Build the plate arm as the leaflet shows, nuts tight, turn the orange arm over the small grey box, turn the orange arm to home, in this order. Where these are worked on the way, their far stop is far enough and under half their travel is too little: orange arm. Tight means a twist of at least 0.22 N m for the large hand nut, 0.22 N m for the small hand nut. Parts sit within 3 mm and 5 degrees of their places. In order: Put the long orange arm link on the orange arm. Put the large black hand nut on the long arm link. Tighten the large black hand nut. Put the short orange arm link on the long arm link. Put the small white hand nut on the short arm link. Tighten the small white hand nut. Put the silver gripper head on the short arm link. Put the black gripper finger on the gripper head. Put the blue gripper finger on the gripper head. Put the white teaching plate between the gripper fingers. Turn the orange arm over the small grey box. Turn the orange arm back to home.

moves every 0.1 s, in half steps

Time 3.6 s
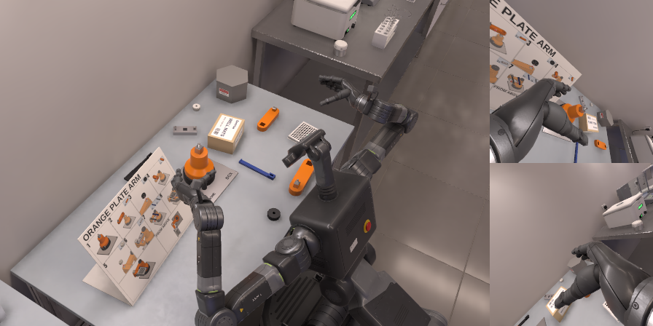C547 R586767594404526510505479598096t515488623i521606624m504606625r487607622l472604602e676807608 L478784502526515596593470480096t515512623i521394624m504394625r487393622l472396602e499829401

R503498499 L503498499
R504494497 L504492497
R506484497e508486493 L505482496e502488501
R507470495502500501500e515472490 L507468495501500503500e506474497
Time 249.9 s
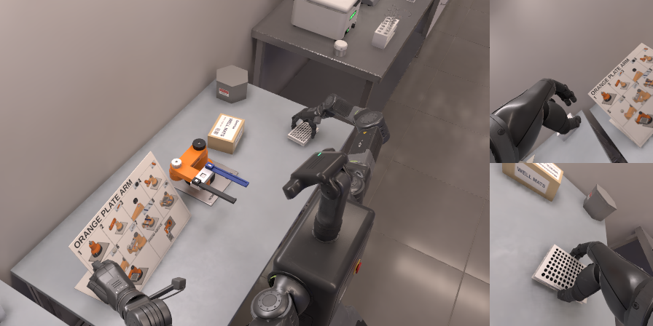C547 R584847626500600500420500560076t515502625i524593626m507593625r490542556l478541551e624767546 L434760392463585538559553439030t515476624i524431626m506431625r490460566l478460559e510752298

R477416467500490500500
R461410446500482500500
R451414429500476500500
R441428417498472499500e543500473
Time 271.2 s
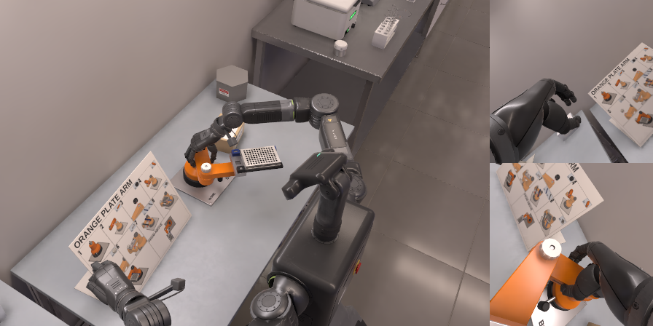C547 R480813542501600500401501483048t514514624i524577625m507578625r489543556l478542551e581757553 L434760392463585538559553439030t515476624i524431626m506431625r490460566l478460559e510752298

R474498497500542500500
R473498499500542500500
R472498500502542501500t506531493
R473498503502542501500
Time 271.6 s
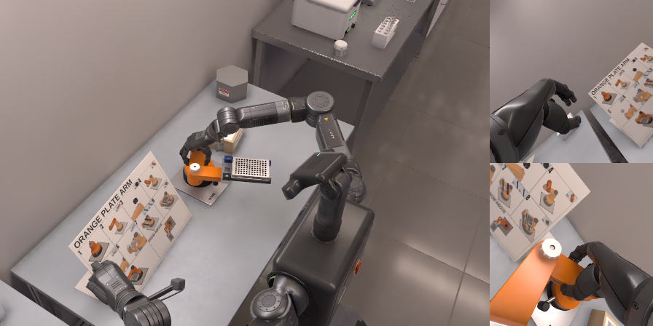C547 R475813542500600500401500510048t514514624i524577625m507578625r489543556l478542551e577754552 L434760392463585538559553439030t515476624i524431626m506431625r490460566l478460559e510752298

R474498506500542500500
R475498507499542502500e468484491
R480498507499538502500
R482498508500534500500
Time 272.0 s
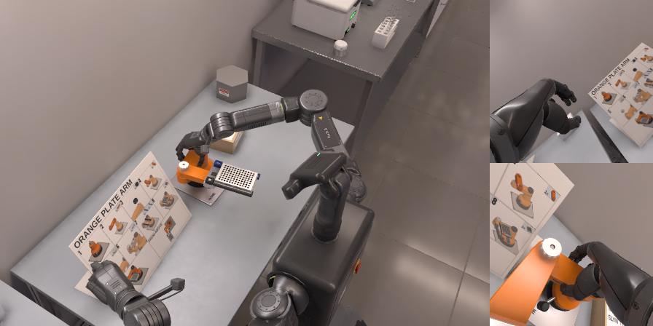C547 R471813543500600500407500536048t515515624i524577625m507578625r489543556l478542551e571752551 L433760392463585538559553439030t515476624i524431626m506431625r490460566l478460559e510752298

R484498507500526500500
R487498507500522500500
R493498505500516500500
R495498504500514500500
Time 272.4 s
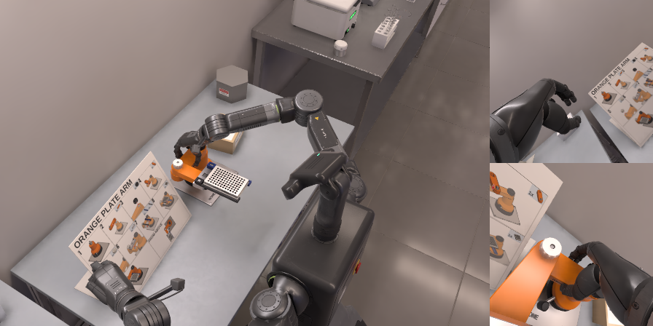C547 R468813544500600500412500548048t515515624i524578625m507578625r489543556l478542551e567751550 L433760392463585538559553439030t515476624i524431626m506431625r490460566l478460559e510752298

R496498503500510500500
R496498503500510500500
R496498503500510500500
R496498503500510500500
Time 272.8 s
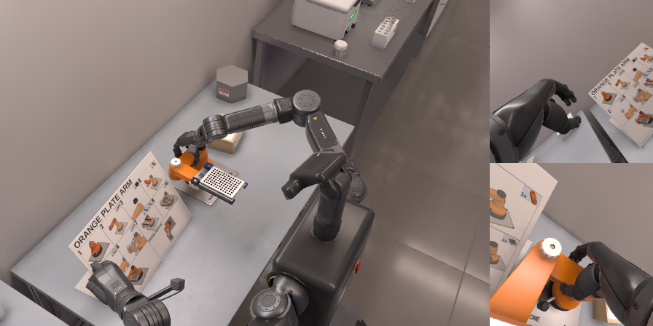C547 R467813545500600499416500554048t515515624i524578625m507578625r489543556l478542551e565751549 L433760392463585538559553439030t515476624i524431626m506431625r490460566l478460559e510752298

hold
Rt507530493m498486496
R504498500502492501500
R508498498502484501500
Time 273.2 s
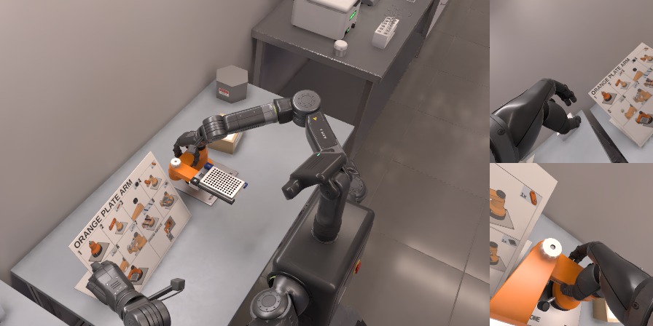C547 R468813545500600500415500552048t515515624i524578626m506578625r489543556l478542551e565751549 L433760392463585538559553439030t515476624i524431626m506431625r490460566l478460559e510752298

R508498498500486500500
hold
R506498497t504529493i498484497
R506498497500500500500
